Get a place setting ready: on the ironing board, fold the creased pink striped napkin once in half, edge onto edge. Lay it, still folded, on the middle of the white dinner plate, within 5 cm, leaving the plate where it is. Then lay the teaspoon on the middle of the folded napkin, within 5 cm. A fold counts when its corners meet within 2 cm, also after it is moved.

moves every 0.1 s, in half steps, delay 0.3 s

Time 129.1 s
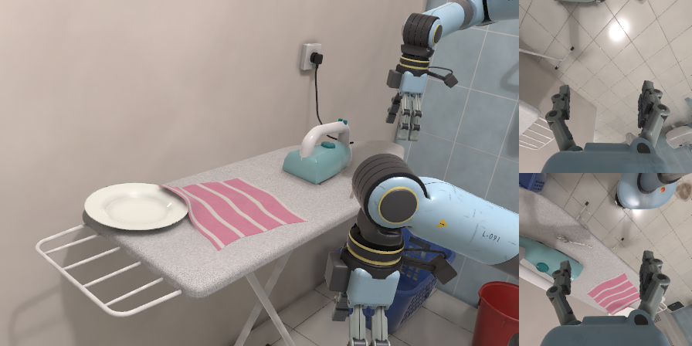C522 R591584535501600499508499400104e644510593 L542611379499600500508500400104e620571384

hold
R493502501501498502500
R480508496504494505500
R472512492504492507500
R470512489505492509500
R458516491508490509500
R439524484510484512500
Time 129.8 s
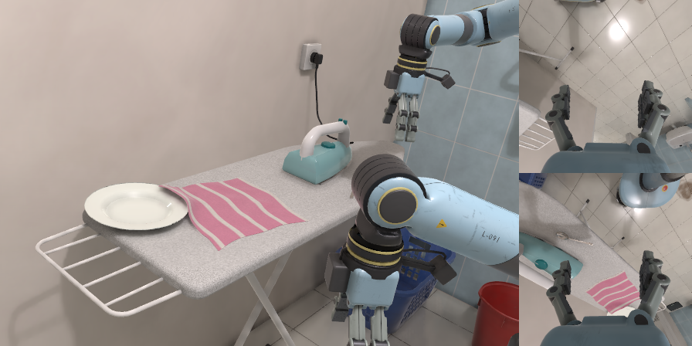C522 R587585535497600501512501401104e648532587 L542611380499600500508500400104e620571384

R424532479512480514500
R412536475513476515500
R404538475514474517500
R401538475512474508500
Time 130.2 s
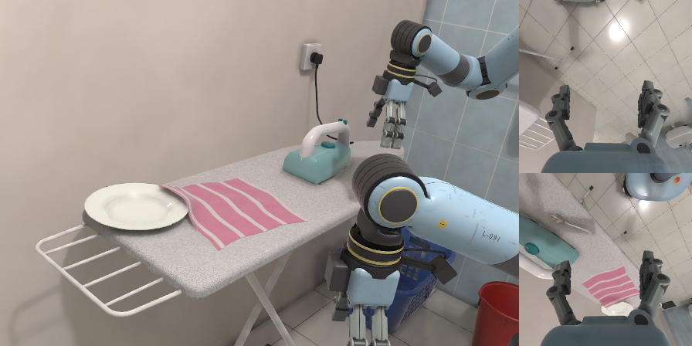C522 R574590531489599506523508403104e646560566 L542611379499600500508500400104e620571384

R403540473510474499500
R401540472509472492500
R401540472508472491500
R401538472508472491500
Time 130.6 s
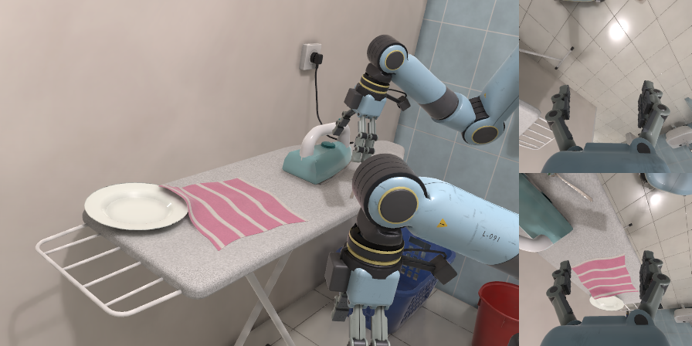C522 R557597527484598510537515408104e635575538 L542611379499600500508500400104e620571385

R403538473508472491500
R402544476507472496500
R405550479507474502500
R417564484507484505500
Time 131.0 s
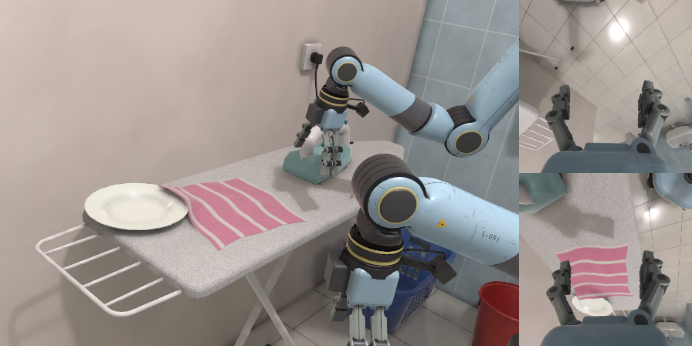C522 R535607521491599512557515420104e618574521 L542611379499600500508500400104e620571385

R429572488
R444568493
R458554497
R479530500
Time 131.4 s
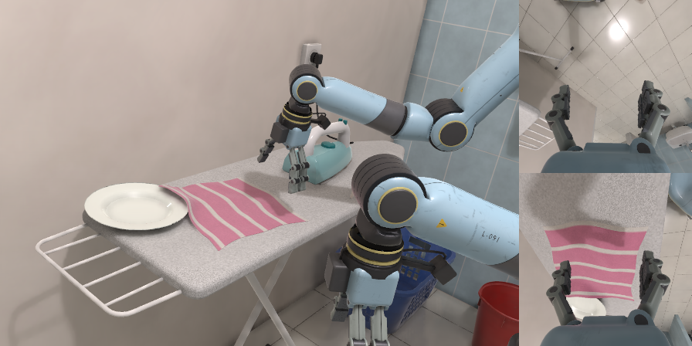C522 R521618518489598515565518426104e606569513 L542611379499600500508500400104e620571385

hold
R500500500
hold
hold
